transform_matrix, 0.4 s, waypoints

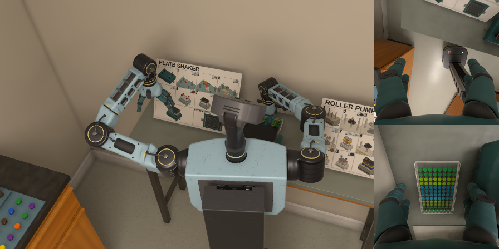R 584 -100 30, 0 0 -100, -97 26 0, 112, tips 19 -65 131, 19 65 131, -19 65 131, -19 -65 131. L 379 347 344, 0 0 -100, 0 -100 0, 112, tips 19 66 131, 19 -66 131, -19 -66 131, -19 66 131. Base. Camera -830 -96 1638, 64 17 -75, 12 -98 -12
right matrix: -0.257 -0.966 0.002 0.584 -0.966 0.257 -0.001 -0.100 0.001 -0.003 -1.000 0.030; gripper: 0.112; thumb: 0.019 -0.065 0.131; index: 0.019 0.065 0.131; middle: -0.019 0.065 0.131; ring: -0.019 -0.065 0.131
left matrix: 1.000 0.000 -0.002 0.379 0.000 -1.000 -0.001 0.347 -0.002 0.001 -1.000 0.344; gripper: 0.112; thumb: 0.019 0.066 0.131; index: 0.019 -0.066 0.131; middle: -0.019 -0.066 0.131; ring: -0.019 0.066 0.131
base: 0.000 0.000 0.000

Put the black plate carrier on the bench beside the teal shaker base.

right matrix: -0.259 -0.966 0.002 0.573 -0.966 0.259 0.003 -0.098 -0.003 -0.001 -1.000 0.125; thumb: 0.019 -0.066 0.131; index: 0.019 0.066 0.131; middle: -0.019 0.066 0.131; ring: -0.019 -0.067 0.131
left matrix: 1.000 0.001 0.000 0.379 0.001 -1.000 0.000 0.347 0.000 0.000 -1.000 0.344
